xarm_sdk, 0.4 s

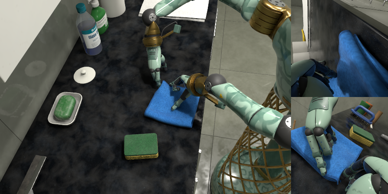R 320 -342 15, -19 17 -97, 74 67 -3, 44, tips 12 1 104, 12 78 105, 5 37 62. L 337 -257 16, 59 -26 -76, 50 86 9, 61, tips 12 10 103, 13 -91 103, 6 -37 63. Camera 641 166 724, -26 -53 -81, -85 53 -7
right.set_servo_cartesian([319.7, -341.8, 14.5, -178.2, -14.8, 131.6])
right.set_gripper_position(466)
right.move_thumb(12.3, 0.6, 104.5)
right.move_index(12.3, 78.0, 105.2)
right.move_middle(5.3, 36.6, 62.3)
left.set_servo_cartesian([337.5, -256.7, 16.0, 173.0, 39.8, 145.3])
left.set_gripper_position(648)
left.move_thumb(12.3, 10.5, 103.0)
left.move_index(12.8, -90.5, 103.2)
left.move_middle(5.5, -36.6, 62.7)

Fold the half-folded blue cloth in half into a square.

right.set_servo_cartesian([327.7, -349.9, 21.7, -179.2, -14.0, 132.8])
right.set_gripper_position(460)
right.move_thumb(12.2, -0.1, 104.8)
right.move_index(12.2, 77.8, 105.3)
right.move_middle(5.3, 36.6, 62.8)
left.set_servo_cartesian([338.6, -257.2, 12.9, 172.0, 39.6, 144.7])
left.set_gripper_position(670)
left.move_thumb(12.4, 10.6, 102.9)
left.move_index(16.1, -93.7, 101.6)
left.move_middle(5.5, -36.6, 62.8)
